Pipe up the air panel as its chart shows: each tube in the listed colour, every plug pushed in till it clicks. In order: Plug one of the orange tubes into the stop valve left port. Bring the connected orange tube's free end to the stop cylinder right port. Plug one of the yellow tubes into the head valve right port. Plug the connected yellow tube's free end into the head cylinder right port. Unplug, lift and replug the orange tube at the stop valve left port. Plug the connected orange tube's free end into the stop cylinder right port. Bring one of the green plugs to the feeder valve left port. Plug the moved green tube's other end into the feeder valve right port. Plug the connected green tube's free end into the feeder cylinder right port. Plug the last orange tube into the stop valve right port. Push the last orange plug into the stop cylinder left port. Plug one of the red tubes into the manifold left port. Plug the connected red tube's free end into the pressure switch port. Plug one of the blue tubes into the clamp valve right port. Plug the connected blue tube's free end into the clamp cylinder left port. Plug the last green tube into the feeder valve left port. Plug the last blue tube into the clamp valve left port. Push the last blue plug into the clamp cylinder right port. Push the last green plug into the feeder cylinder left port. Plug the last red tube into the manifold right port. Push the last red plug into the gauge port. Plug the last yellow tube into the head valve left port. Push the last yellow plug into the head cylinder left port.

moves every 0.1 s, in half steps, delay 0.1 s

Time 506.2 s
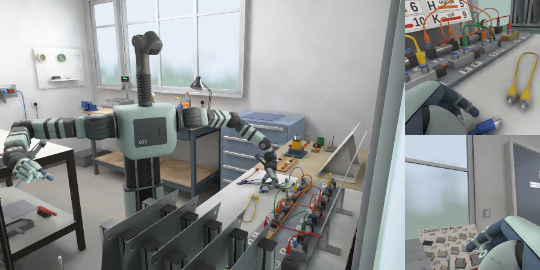C515 R386582437589541479500455411017t512519604i513560605m506536562r492534555e313569532 L575657573443573463448502586016t513481604i513440606m506464562r492466555e539581632

L499504502500498500500
hold
hold
Lt498501501
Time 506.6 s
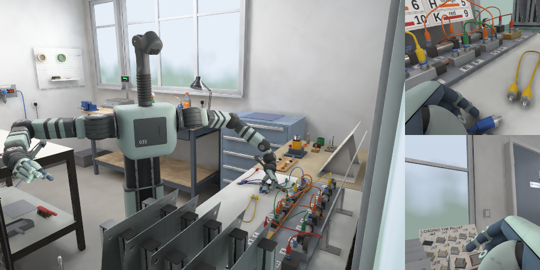C515 R386582437589541479500454411017t512519604i513560605m506536562r492534555e313569532 L574658572443573462447503585016t514481604i513440606m506464562r492466555e538582633

hold
Lt497501501
Lt497501500
hold
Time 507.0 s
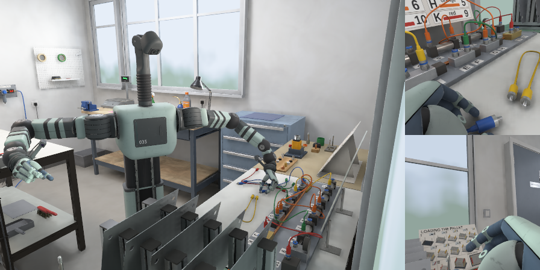C515 R386582437589541479500454411017t512519604i513560605m506536562r492534555e313569532 L575658572443573462447503585016t514480605i513440606m506464562r492466555e538582633

Lt498497500i500503500
L500504500t499495500i500506500
L498508499
Lt498494500i500506500
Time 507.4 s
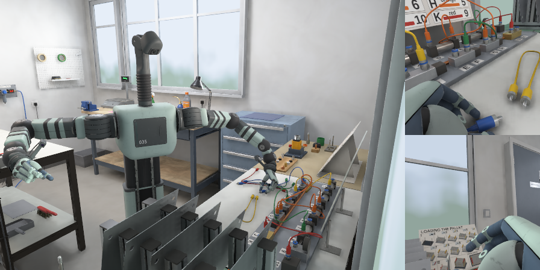C515 R386582437589541479500454411017t512519604i513560605m506536562r492534555e313569532 L575658572443573462447503585012t515479605i513444606m506464562r492466555e538582632

Lt497495500i500506500
L498506503t497494500i500506500
Lt497493499i500507499
Lt498493499i501508499
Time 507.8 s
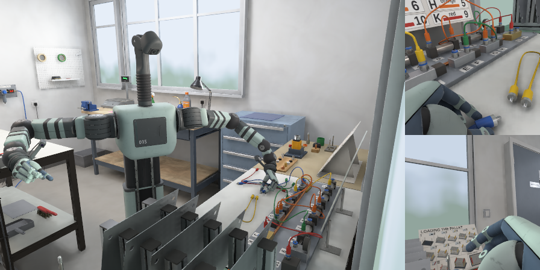C515 R386582437589541479500455411017t512519604i513560605m506536562r492534555e313569532 L575658572444573462447503585004t515473605i513449606m506464562r492466555e538582632

Lt498495498i501506498
Lt499489496i502512496m500500498r500500498
Lt500483493i503518492m500500497
Lt500481493i503519492r500500497
